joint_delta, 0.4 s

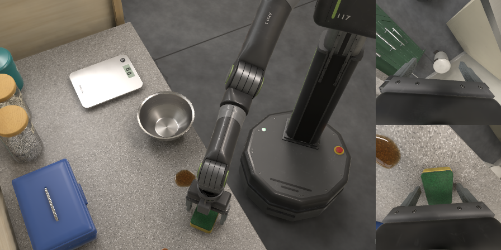R joints 49 13 39 13 -81 5, 690 -284 24, 12 -1 -99, 9 100 0, 92. L joints 45 10 62 11 -106 7, 641 235 91, 0 0 -100, 0 100 0, 110. Torso joints 880. Camera 1148 -197 1238, -51 -16 -85, -31 95 1

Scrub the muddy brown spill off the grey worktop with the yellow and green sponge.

R501499499500499500460
